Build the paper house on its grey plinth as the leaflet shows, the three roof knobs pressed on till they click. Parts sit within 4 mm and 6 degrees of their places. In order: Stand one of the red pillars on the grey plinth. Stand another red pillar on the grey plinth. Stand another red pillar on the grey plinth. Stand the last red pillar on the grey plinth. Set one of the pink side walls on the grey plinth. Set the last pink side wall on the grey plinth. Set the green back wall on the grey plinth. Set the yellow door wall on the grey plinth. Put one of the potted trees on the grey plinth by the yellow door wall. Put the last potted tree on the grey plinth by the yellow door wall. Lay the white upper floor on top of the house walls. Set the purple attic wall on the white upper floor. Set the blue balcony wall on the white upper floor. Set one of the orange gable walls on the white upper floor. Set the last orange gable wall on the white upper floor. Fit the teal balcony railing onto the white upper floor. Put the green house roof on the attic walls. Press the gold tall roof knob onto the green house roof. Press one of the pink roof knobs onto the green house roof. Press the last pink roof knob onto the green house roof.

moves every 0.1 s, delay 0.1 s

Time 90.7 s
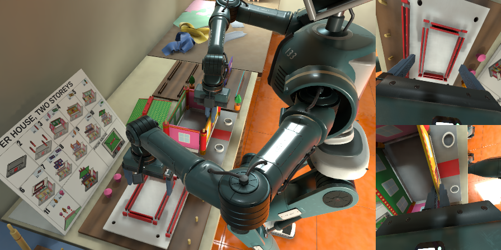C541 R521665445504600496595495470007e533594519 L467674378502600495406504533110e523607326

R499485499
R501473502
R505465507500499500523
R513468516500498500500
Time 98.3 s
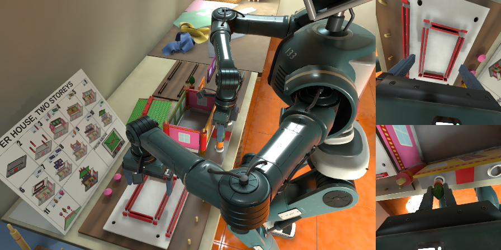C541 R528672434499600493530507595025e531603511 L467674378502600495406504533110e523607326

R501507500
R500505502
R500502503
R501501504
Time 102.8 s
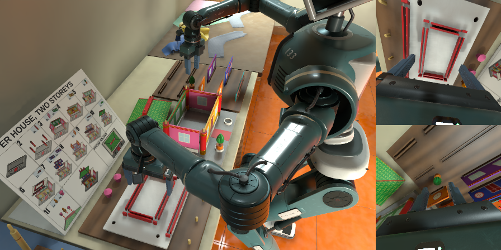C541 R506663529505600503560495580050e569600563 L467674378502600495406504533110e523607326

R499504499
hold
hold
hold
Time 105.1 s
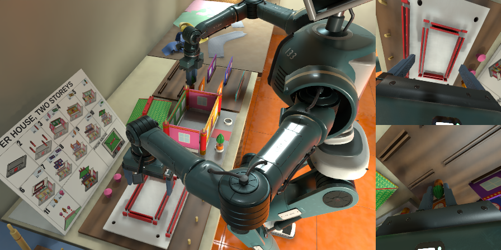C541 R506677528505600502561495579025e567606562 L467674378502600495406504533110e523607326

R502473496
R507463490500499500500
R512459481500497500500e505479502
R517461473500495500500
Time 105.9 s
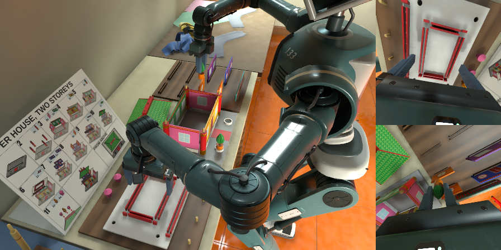C541 R516652511505600503552495585025e568595562 L467674378502600495406504533110e523607326

R525483456500493500500
R524484455500493500500e483484485
R525484454499492500500
R527487454499492499500
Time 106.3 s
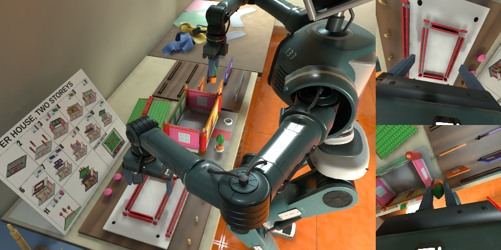C541 R526644493504600504543495590025e562590557 L467674378503600495406504533110e523607326

R526498456500493499500
R523512459500493500500
R518530467499494500500
R514543476499496500500
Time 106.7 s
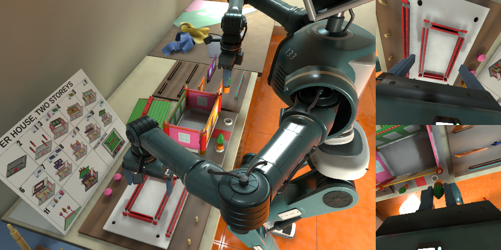C541 R536646475504600504533495594025e552586547 L467674378502600495406504533110e523608326

R509548485e484522488
R505546492500499500500e488521490
R501535497
R499524500 L500500500
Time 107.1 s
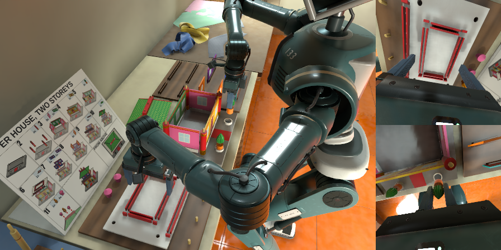C541 R540665469504600504530495595025e544595541 L467673378502600496406504533110e523607326

R499513501
R500507500
R500503500
hold
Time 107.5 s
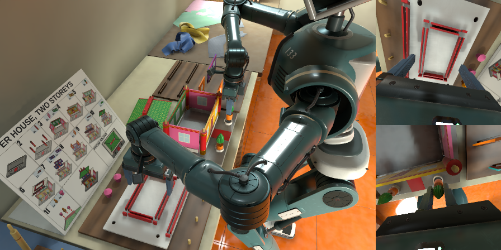C541 R539670469504600504530495595025e544599540 L467673378502600495406504533110e523607326

R500500500
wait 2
R499500500501500499500
R499501499503500498500
R498502499506500498500
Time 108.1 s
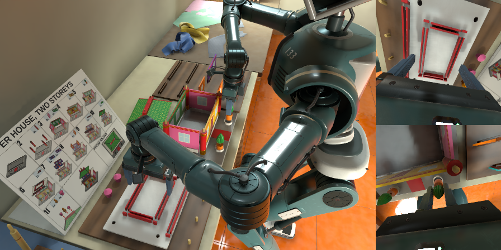C541 R539670469505600505530494595025e543599540 L467673378502600495406504533110e523607326

R498502499509500498500
R499501499508499498500
R500502499505500498500
R500505500502500499500
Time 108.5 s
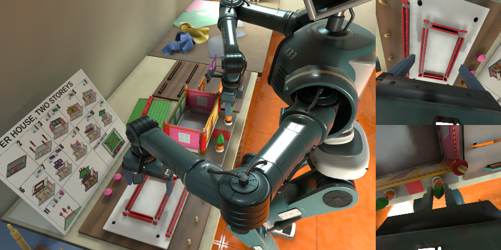C541 R539671469508598516529483594025e539598533 L467673378502600495406504533110e523607326

R500507500501500500500
R500505498
R499502496
R498500495499500500500
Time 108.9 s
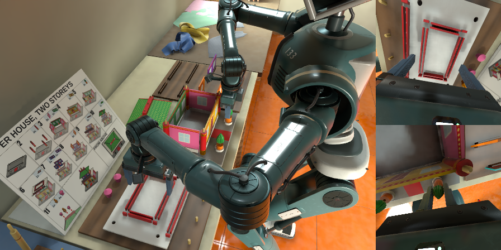C541 R539673468508598517529481594025e538599531 L467673378502600495406504533110e523607326

R498500496498500500500
R499502499494500502500
R500504501491500503500
R500506503490500504500
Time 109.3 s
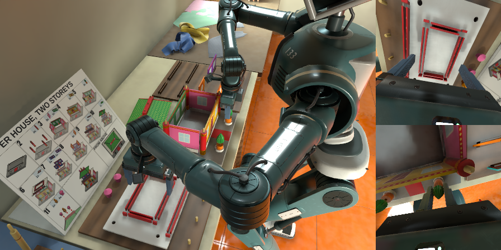C541 R539673468507599513530485594025e538600532 L467673378502600496406504533110e523607326

R500506503492500503500
R500504502495500502500
hold
hold
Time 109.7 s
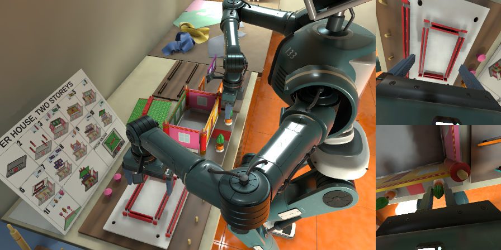C541 R539675469504600504530495595025e543602539 L467673378502600496406504533110e523607326

hold
R500502501500500500517
hold
hold
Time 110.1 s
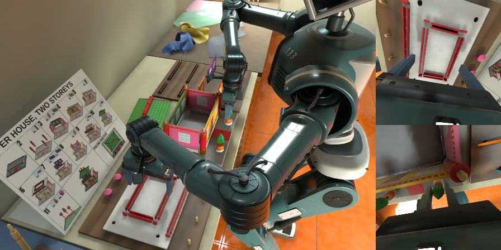C541 R539676469504600504530495595035e543602540 L467674378502600495406504533110e523607326

hold
R500496500 L500502500
R500489499 L500507500
R500477500 L500514500
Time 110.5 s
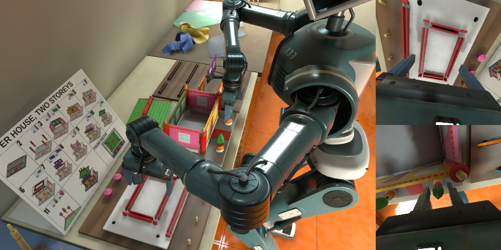C541 R539675469504600504530495595042e543602540 L467674378502600496406504533110e523607326

R499463503 L501520500
R498458510500504500500 L501520500
R497461520500510500500 L501516500
R497470529500515499488e526482525 L500510500500500500460
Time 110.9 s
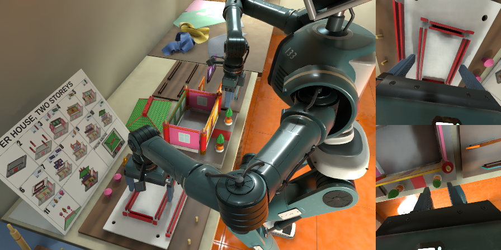C541 R538660472504600503533496594042e546595542 L468682378503600495406504533110e522609326

R496481535500518499500 L500505500500500500460
R496490537500519500500 L500501500500500500460
R495494538500519500500 L500500500500500500490
R495495538501520500500 L500500500500500500490
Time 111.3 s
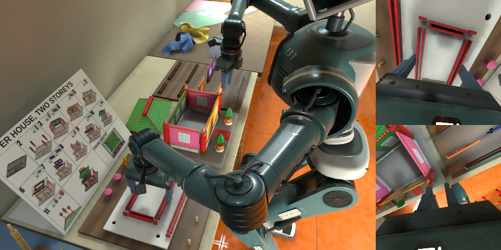C541 R537652486505600502557496582030e558590554 L468683378503600495406504533102e522610327

R495497539501520500500 L500500500500500500490
R496499539500519500500
R496500538500519499500
R496501537500520499500e529501513
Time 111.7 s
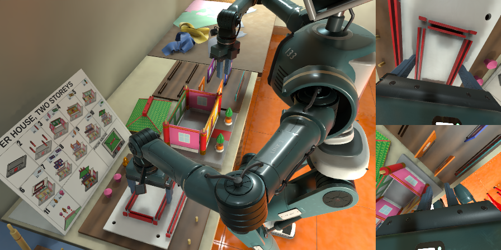C541 R536651501505600500578496563030e572592563 L468683378503600495406504533102e522610327

R495502536501520500500e526502511
R495503537501519500500e525505510
R496504540500519500500
R496504540500520500500
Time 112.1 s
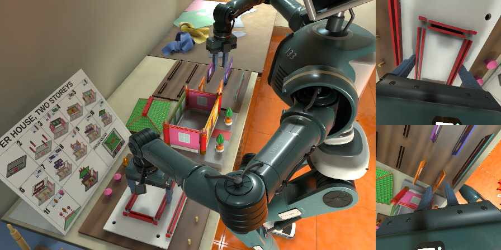C541 R534652516506600499592495538030e583593568 L468683378503600495406504533102e522610327

R497504539501520500500
R496505538501519500500
R496505538500519500500
R495506538500520500500
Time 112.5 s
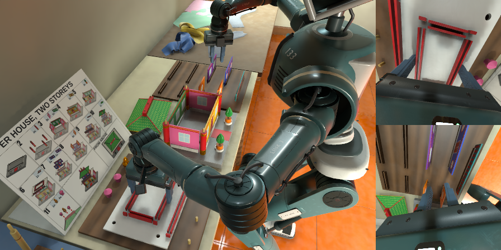C541 R532654532505600497599495510030e593597571 L468683378503600495406504533102e522610327

R493508538501520500500
R492510536501519500500
R494512533500518500500
R497514526500514500500
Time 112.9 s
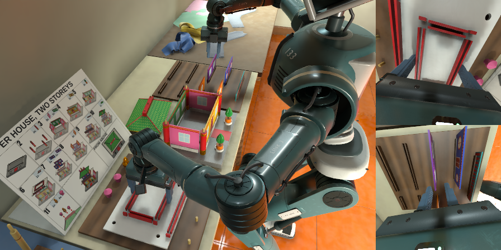C541 R529657546505600496598495482030e597599572 L468683378503600495406504533102e522610327

R499516516500509500500
R500515508501504500500
R500511504e501499500
R500506502
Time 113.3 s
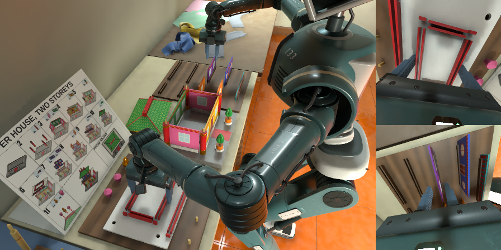C541 R528664553504600496595495470030e598601572 L468683378503600495406504533102e522610327

hold
R500501500
hold
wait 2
L500494501
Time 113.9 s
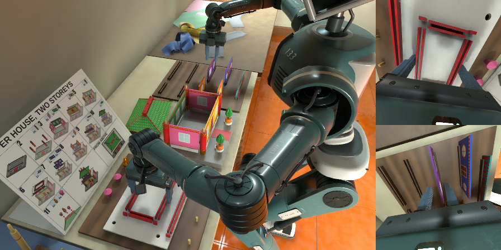C541 R528665553504600496595495471030e598601572 L468683378503600495406504533102e522610327

L500485501
L500471503
L501460506
L504452514
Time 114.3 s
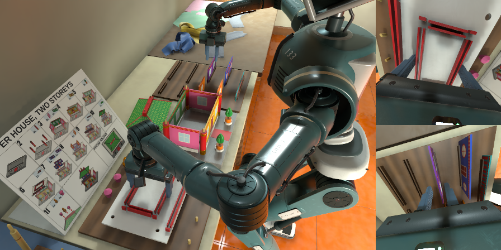C541 R528665553504600496595495471030e598601572 L468675379502600496406504533102e522609326

L509452523
L515459533e487487513
L519466540e483487517
L519472543
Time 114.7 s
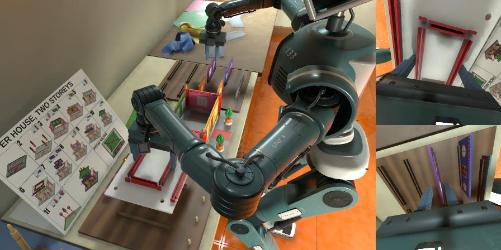C541 R528665553504600496595495471030e598600572 L472656390502600495406504533102e519604329

L519477544
L520483547
L522488550
L523493550
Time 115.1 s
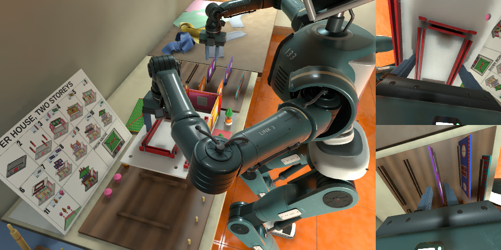C541 R528665553504600496595495471030e598601572 L481647409503600495406504533102e510600339

L523495549e479492539
L522496550e481490541
L521496553
L521498553
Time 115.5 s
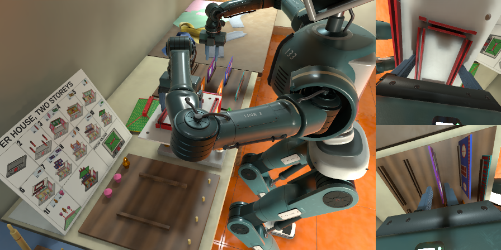C541 R528665553504600496595495471030e598600572 L490645431502600495406504533102e501597356

L521501551
L518506546
L515511539
L509515524
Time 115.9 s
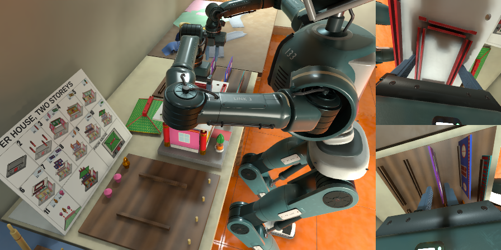C541 R528665553504600496595495471030e598601572 L499646451503600495406504533102e496596377

L504516511
L501513502
L499508500
L499504499
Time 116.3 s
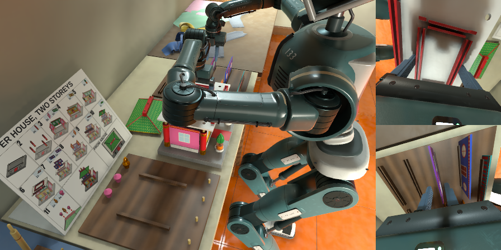C541 R528665553504600496595495471030e598601572 L500652456503600495406504533102e495599383

hold
hold
hold
L501502499
L501504499
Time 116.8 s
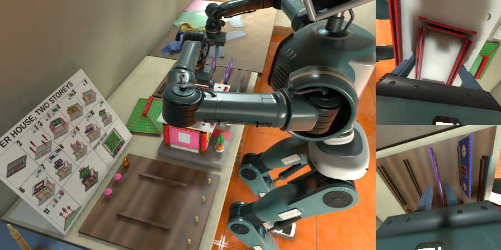C541 R528665553504600496595495471030e598601572 L500653456503600496406504533102e495599383

L501505499
L500505499
L500506500
L500507500
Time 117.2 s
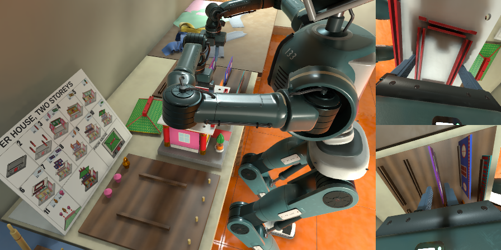C541 R528665553504600496595495471030e598601572 L500655455503600495406504533102e495600382

L500507500
L500507500
L500506501
L500505501
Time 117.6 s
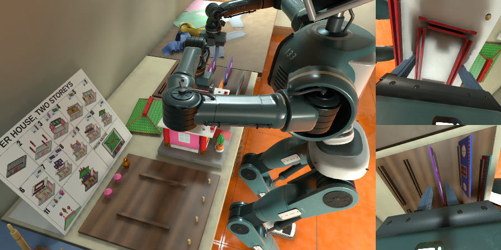C541 R528665553504600496595495471030e598601572 L500658455503600496406504533102e495602382

L500503500
L500502500
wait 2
L500502500500500500514
hold
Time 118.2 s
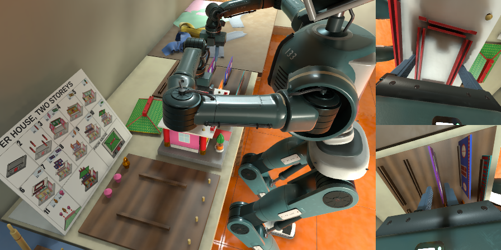C541 R528665553504600496595495471030e598601572 L500659456503600495406504533102e495602383

hold
R500500500
L500499499
R501503503 L500493499
R502507505500501500489 L500486499
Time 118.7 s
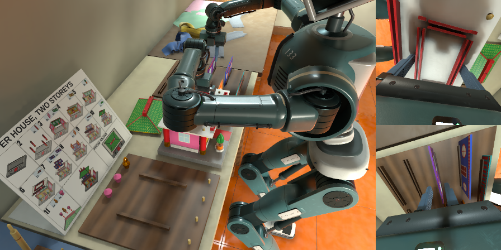C541 R528665553504600496595495471030e598601572 L500659455503600495406504533110e495602383

R503514506 L498480493
R503519505 L493476485500499500500
R501518503 L486475473500497500500
R501513502500500500481 L481477464500497500500
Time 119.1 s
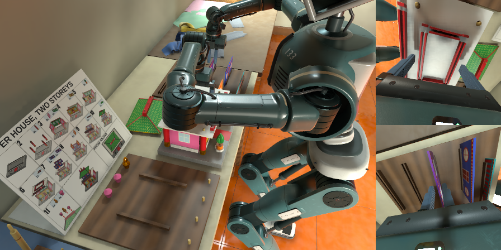C541 R529670555504600496595495470019e599602572 L499652452503600495406504533110e495599379

R500506500 L480480457500497500500e509491460
R500502500 L480482455499497500500e512491457
L479484454499496500500
L479486455500496500500
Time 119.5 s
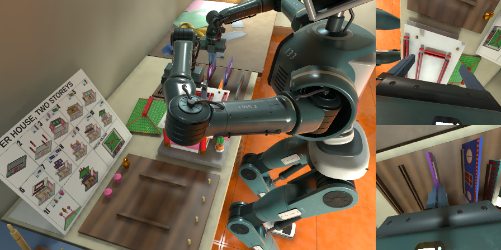C541 R529674555504600496595495470003e599603572 L491643435502600496404504528110e499595363

L479486454500496500500
L480486453499497500500
L482488453499497500500
L483490453500496500500
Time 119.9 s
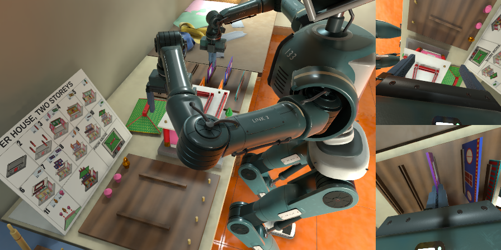C541 R529673555504600496595495470003e599603572 L482637415503600496403504523110e506595347

L483490452500496500500
L483490451499496500500
L483491452499496500500e519498479
L482492453500497500500
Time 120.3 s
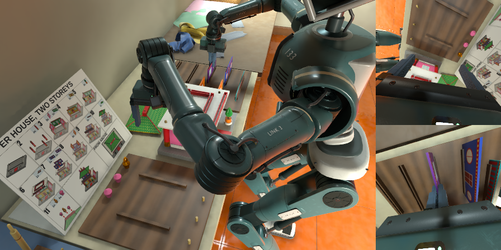C541 R529673555504600496595495470003e599603572 L475632395503600496402504518110e514596334

L482496455500497500500
L483502459499497500500
L487507472499498500500
L493509485
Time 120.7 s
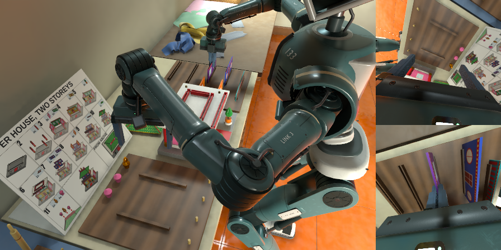C541 R529674555504600496595495470003e599603572 L468631376504600496401504513110e521597327

L497506495
L499502499
L500500501500499500500
hold
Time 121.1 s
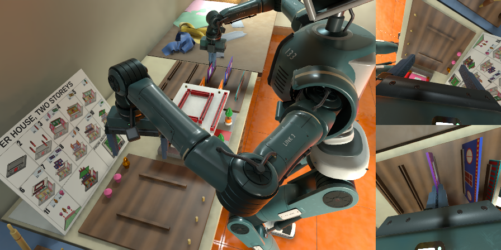C541 R529673555504600496595495470003e599603572 L466633372504600496401504513110e522598326

hold
R500493500 L500500500
R500484500
R498470495500500501500
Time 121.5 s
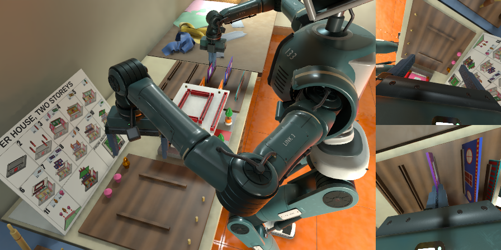C541 R529673555504600496595495470003e599603572 L466633372504600496401504512110e522598326

R495461488500500502500
R493457476501500503500
R490458464502500504500
R487464456503500505500e481483496
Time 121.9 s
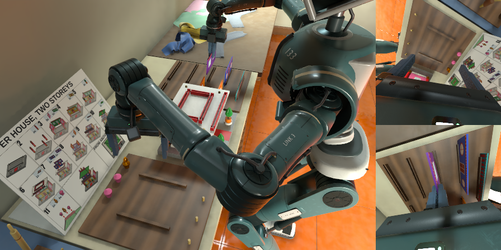C541 R528658550501600496595498470003e599600572 L466633372504600496401504512110e522598326

R486470452502500505500
R486476451502500505500
R486480450502500506500
R485484448503499507500
